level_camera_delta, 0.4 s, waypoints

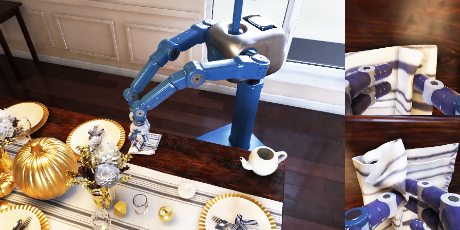R -189 1186 1129, 22 93 -30, 93 -29 -21, 0, tips 0 -5 147, 12 8 148, -12 8 148. L -209 1185 1045, -11 99 -11, -96 -7 26, 25, tips 0 21 146, 12 -20 146, -12 -21 146. Camera 1220, -1 68 73, 100 2 0

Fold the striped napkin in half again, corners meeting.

R500500500500500500500t500516492i500487495m500487494 L499487499501500500500t500501500i500499500m500500500
